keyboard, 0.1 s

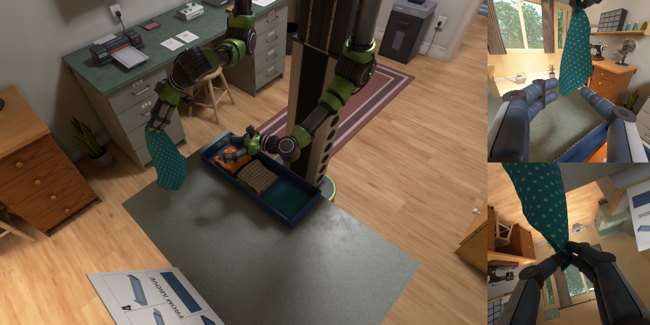R -317 603 662, -51 66 -56, 58 -22 -78, 0, tips 0 -6 146, 12 4 147, -12 4 148. L -130 756 690, -98 7 -21, -21 3 98, 32, tips 0 25 146, 12 -23 147, -12 -24 146. Base. Camera 950, -5 77 64, 100 7 0

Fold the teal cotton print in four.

R> a1 r1 s2 i2 q2 j2
